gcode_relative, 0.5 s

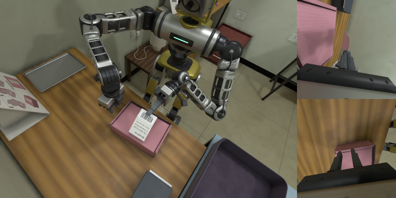R 497 -118 919, 0 0 -100, -100 -1 0, 28. L 458 39 966, 92 -21 -34, 34 -1 94, 0. Base. Camera 753 133 1500, -54 -20 -82, -48 87 11

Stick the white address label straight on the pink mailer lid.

T2 G91 G1 X-14.7 Y-14.4 Z-26.2 A0.0 B0.0 C0.2 S0.0
